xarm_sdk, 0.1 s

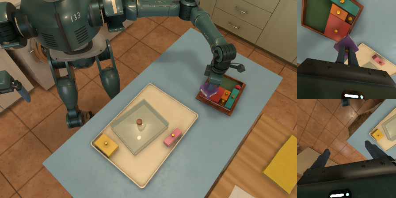R 420 -190 1129, 0 0 -100, 0 100 0, 110. L 414 558 938, 0 -1 -100, 84 -55 1, 11. Base. Camera 876 150 1737, -50 14 -86, 25 97 1
right.set_servo_cartesian([420.0, -189.8, 1129.2, 180.0, 0.0, 179.9])
right.set_gripper_position(850)
left.set_servo_cartesian([413.9, 558.4, 938.2, 179.7, 0.1, 56.7])
left.set_gripper_position(87)
base.move(0.0, 0.0, 0.0)

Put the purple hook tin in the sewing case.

right.set_servo_cartesian([420.0, -189.9, 1129.1, 180.0, 0.0, 179.9])
left.set_servo_cartesian([397.4, 610.2, 937.2, 179.8, -0.3, 66.2])
left.set_gripper_position(2)
base.move(-0.1, -0.2, 0.0)
